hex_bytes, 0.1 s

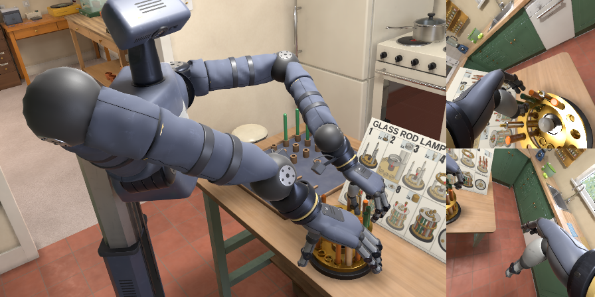R 142 552 541, 0 100 0, 100 0 -3, 96, tips 15 -12 123, 21 106 124, 4 106 125, -13 107 122, -28 104 102. L 295 715 852, 4 100 -1, -80 4 60, 30, tips 15 -24 125, 24 -69 125, 7 -69 125, -10 -40 66, -21 -39 59. Base. Camera 892, -5 49 87, 99 11 0

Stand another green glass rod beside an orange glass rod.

8008008008008008000008008008008008008008008008008008008008008008007FF7FC7A0800800800AA8800800800800800800800800800800800800800800800800800800
